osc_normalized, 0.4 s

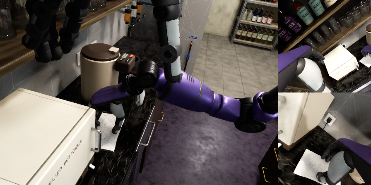R 728 -445 955, -1 0 -100, 100 0 -1, 64, tips 26 37 218, 41 127 220, 10 127 219, -17 71 116, -37 69 105. L 561 -38 1507, 0 0 -100, -100 0 0, 168, tips 26 18 216, 37 -182 218, 7 -183 219, -22 -184 213, -49 -181 180. Camera 442 299 1671, 17 -82 -54, -95 -28 12

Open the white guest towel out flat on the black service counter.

[0.013, -0.003, 0.011, -0.007, 0.088, -0.002, 0.01, -0.002, -0.071, 0.002, 0.000, 0.075, 0.000, 0.000, 0.082, -0.005, 0.000, 0.000, 0.000, 0.000, 0.000, 0.000, 0.002, -0.001, 0.001, 0.000, 0.000, 0.000, -1.00, 0.000, 0.000, 0.000, 0.000, 0.000, 0.000, 0.000, 0.000, 0.000, 0.000, 0.000, 0.000, 0.000, 0.000, 0.000]
